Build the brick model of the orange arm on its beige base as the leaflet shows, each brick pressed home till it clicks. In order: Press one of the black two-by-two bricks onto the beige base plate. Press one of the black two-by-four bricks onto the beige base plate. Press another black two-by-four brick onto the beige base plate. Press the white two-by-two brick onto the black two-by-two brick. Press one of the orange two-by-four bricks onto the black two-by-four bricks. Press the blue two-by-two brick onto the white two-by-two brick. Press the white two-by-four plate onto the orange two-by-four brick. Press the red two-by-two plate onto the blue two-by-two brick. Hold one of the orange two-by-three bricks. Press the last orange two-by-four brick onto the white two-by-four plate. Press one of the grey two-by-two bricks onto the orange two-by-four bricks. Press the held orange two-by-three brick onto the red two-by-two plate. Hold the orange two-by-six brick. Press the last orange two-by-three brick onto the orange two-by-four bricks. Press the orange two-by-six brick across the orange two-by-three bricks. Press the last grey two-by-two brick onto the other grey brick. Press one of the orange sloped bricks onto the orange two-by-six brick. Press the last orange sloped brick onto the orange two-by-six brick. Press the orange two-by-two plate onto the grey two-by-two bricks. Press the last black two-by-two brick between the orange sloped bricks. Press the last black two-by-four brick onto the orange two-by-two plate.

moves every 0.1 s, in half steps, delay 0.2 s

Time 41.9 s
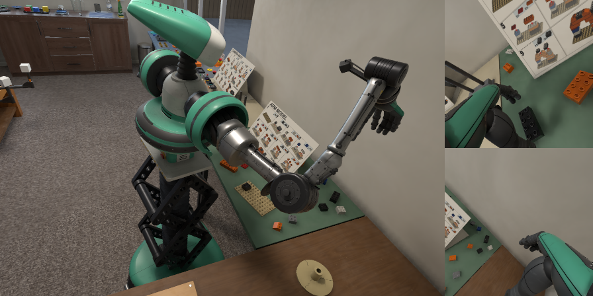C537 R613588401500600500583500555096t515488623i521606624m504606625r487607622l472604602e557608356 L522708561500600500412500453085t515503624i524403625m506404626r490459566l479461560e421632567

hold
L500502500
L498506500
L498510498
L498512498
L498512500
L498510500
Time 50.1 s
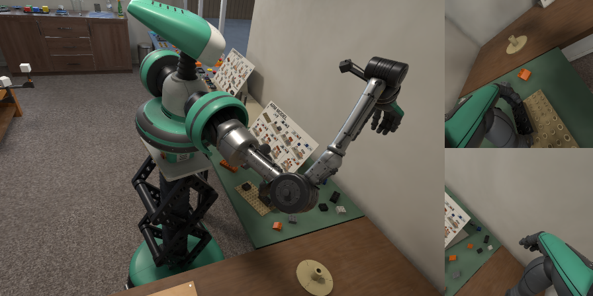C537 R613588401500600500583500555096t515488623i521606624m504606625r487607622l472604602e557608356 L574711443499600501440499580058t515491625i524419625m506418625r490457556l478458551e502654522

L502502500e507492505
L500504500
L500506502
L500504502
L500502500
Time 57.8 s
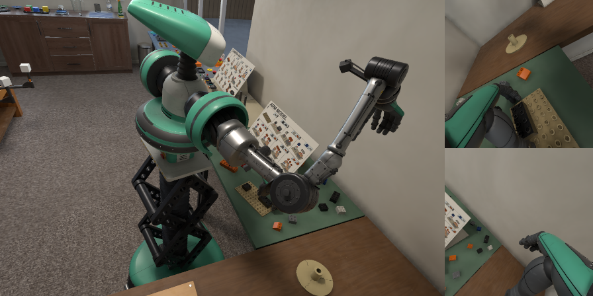C537 R613588401500600500583500555096t515488623i521606624m504606625r487607622l472604602e557608356 L575714443499600500440500580085t515503624i523405625m507401625r490460561l479460555e502654521

Lr500500502l500500502
hold
Lt500501500i500499500m500499500r500499502
L497500503
L493498504500500502500
L495486503e509488512
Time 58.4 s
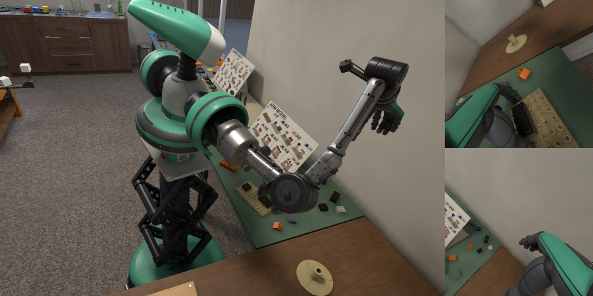C537 R613588401500600500583500555096t515488623i521606624m504606625r487607622l472604602e557608356 L575714443499600500440500580084t515502624i523404625m507404625r490460566l478461559e502654521

L498470502e516476519
L498462511
L491460522500498500500
L484466538
L477474554502498500500
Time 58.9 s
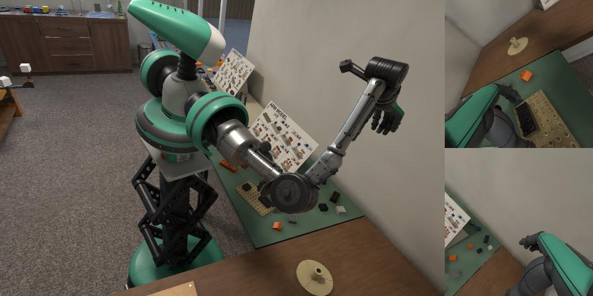C537 R613588401500600500583500555096t515488623i521606624m504606625r487607622l472604602e557608356 L573706445499600500439499579084t515503624i523404625m507403625r490460566l479461559e503650527

L468484570500496500500e467494566
L462492582500494502500
L460500588500494502500e441506568
L458502591500494502500
L458504591500496500500
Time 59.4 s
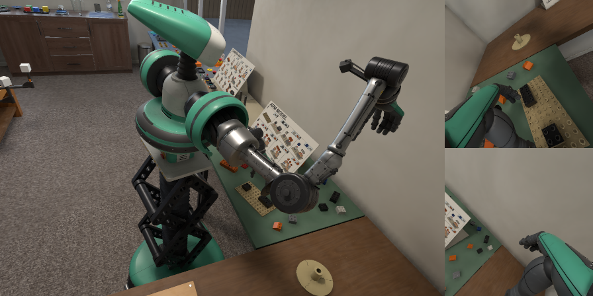C537 R613588401500600500583500555096t515488623i521606624m504606625r487607622l472604602e557608356 L565702465499600500436499577084t515503624i523404625m507403625r490460566l479461559e493650545

L460502592500496500500
L459502593500494502500
L459500593500494502500
L460500588500494502500
L461500586502494502500
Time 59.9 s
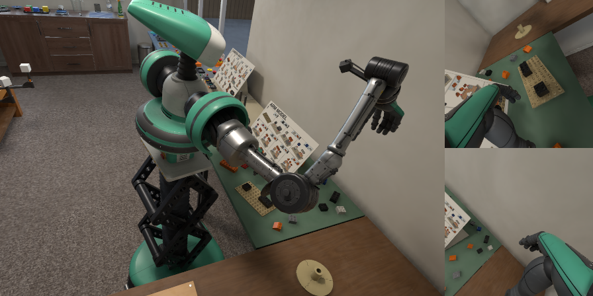C537 R613588401500600500583500555096t515488623i521606624m504606625r487607622l472604602e557608356 L553703492499600500431499573084t515503624i523404625m507403625r490460566l479461559e473647561

L463500584502496500500
L466502579500496500500
L471506574
L477508566500498502500
L482510557
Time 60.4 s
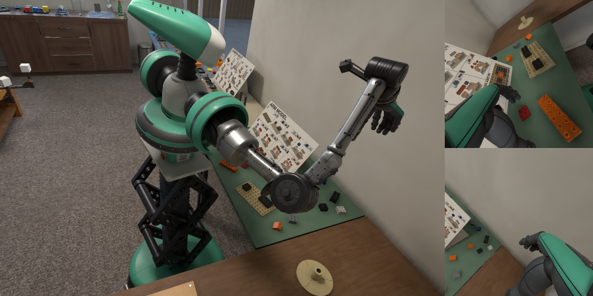C537 R613588401500600500583500555096t515488623i521606624m504606625r487607622l472604602e557608356 L544703512500600501429499570084t515503624i523404625m507403625r490460566l479461559e456639570

L485512552
L486516550e479482509
L488516548
L487514544
L487514534
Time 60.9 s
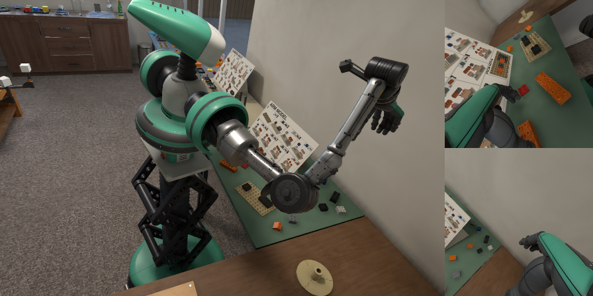C537 R613588401500600500583500555096t515488623i521606624m504606625r487607622l472604602e557608356 L540707527499600501428499570084t515503624i523404625m507403625r490460566l479461559e449635573

L491510524
L496506517
L498502509
L498500502
hold
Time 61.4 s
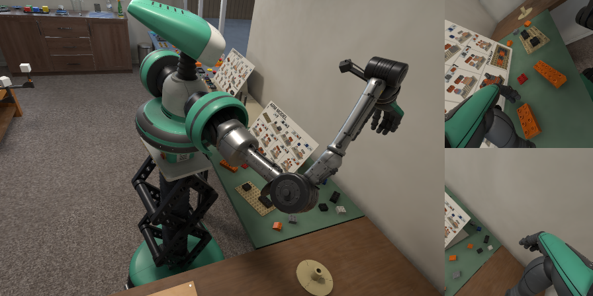C537 R613588401500600500583500555096t515488623i521606624m504606625r487607622l472604602e557608356 L538709532499600501428499570084t515503624i523404625m507403625r490460566l479461559e447634573

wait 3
Ri501500500r500492501l500499501 L500500500
Ri502500500m501500500r500462496l502480507
Rm502500500r502438471l505448498
Ri502500500m502500500r502448450l507438471
Rr503476452l505461452
Rr501496474l502488464
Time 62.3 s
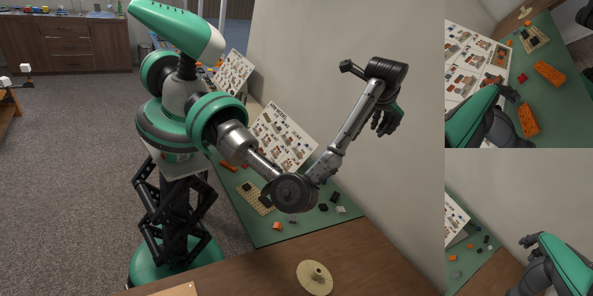C537 R613588401500600500583500555096t515488623i523605624m505606625r488552604l475564606e557608356 L538709533499600501428499570084t515503624i523404625m507403625r490460566l479461559e447634573

Rl500501484
Rr500500498
Rr500500499l500501497
hold
Re508506507
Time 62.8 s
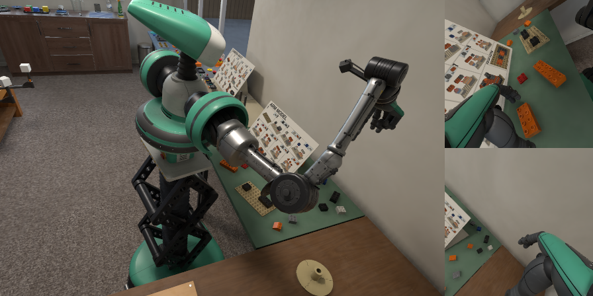C537 R613588401500600500583500555096t515488623i524605624m506606625r490540567l478539561e557608356 L538709532499600501428499570084t515503624i523404625m507403625r490460566l479461559e447634573

R500502500t500502501i500495501m500498500
R506510507500498500500t500505501i500492501m500495500
R511522512500496500500t500504501i500493501m500495500
R519536521500494500500t500506501i500496500m500495500
R526548527500494500500t500505500m500495500
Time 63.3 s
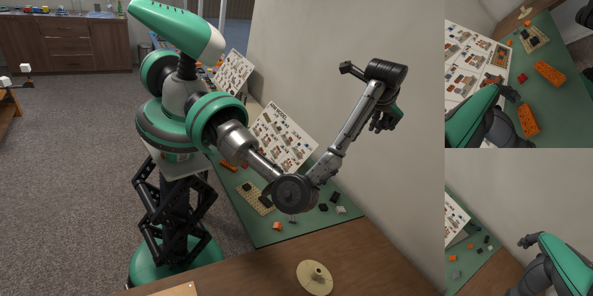C537 R614590402500600500583500556093t515492624i524598626m506602625r490540566l478540560e558610357 L538709533499600501428499570084t515503624i523404625m507403625r490460566l479461559e447634573

R535564538500492500500t500504501m500499500
R543574548500490500500t500510501i500495500m500495500r500500498l501500498
R546580552500488500500t500502500i500499500m500499500r500500499l501499500
R545578548500488500500t500506500i500498500m500496500r500500499l500500499
R543580546502488500500t500496499i500503500m500501500r500500501l500500501
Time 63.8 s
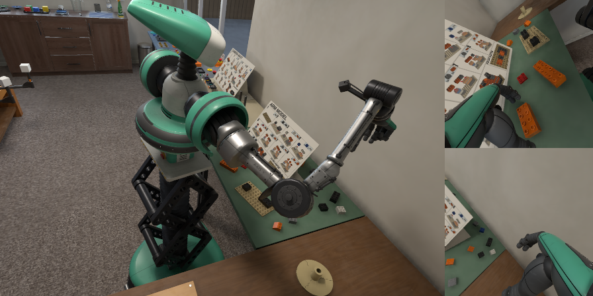C537 R625610414499600499577501564079t515501625i524594626m506596625r490540565l479539559e558616358 L538709533499600501428499570084t515503624i523404625m507403625r490460566l479461559e447634573

R541580547502488498500
R541580548502490498500m500501500
R543580550502490498500t500498500e512494510
R545582550502488498500
R546580552502488498500
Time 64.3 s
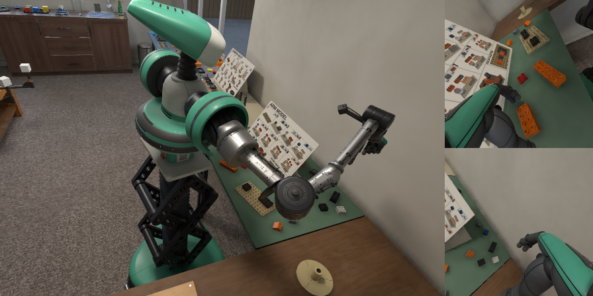C537 R636632427499600499569501572083t515498624i524596626m506597625r490540566l479539560e560616360 L538709533499600501428499570084t515503624i523404625m507403625r490460566l479461559e447634573

R542580554502490500500
R538582555500490500500
R536584552500490498500
R537584547502492498500
R538584545502494498500
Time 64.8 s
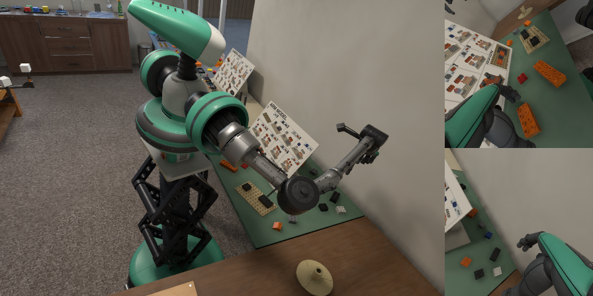C537 R646653440499600499562501578084t515497625i524596626m506597625r490540566l479539560e568628373 L538709533499600501428499570084t515503624i523404625m507403625r490460566l479461559e447634573

R536586545500496498500
R536586545500498498500
R534586546
R531582540
R528578533
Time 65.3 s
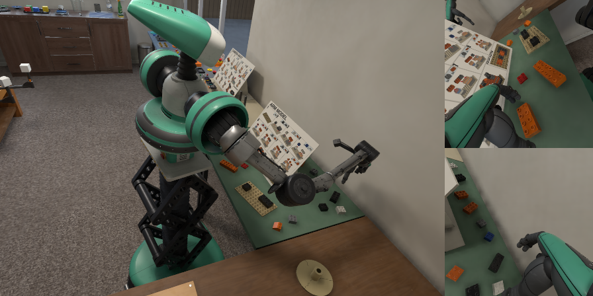C537 R657679453499600500559501580084t515497625i524596626m506597625r490540566l479539560e572637389 L538709533499600501428499570084t515503624i523404625m507403625r490460566l479461559e447634573

R524574526
R521570522
R516562515
R510556510
R505548505
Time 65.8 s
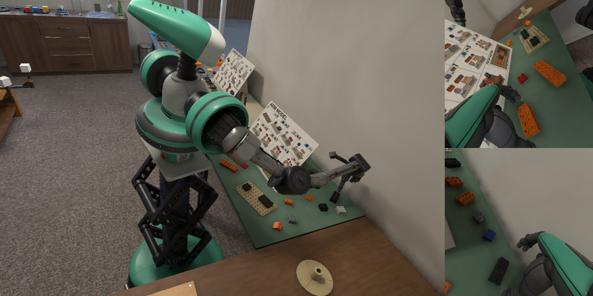C537 R662696459499600500559501580084t515497625i524596626m506597625r490540566l479539560e574641403 L538709533499600501428499570084t515503624i523404625m507403625r490460566l479461559e447634573

R501540504
R500530502
R500522500
R500510500
hold
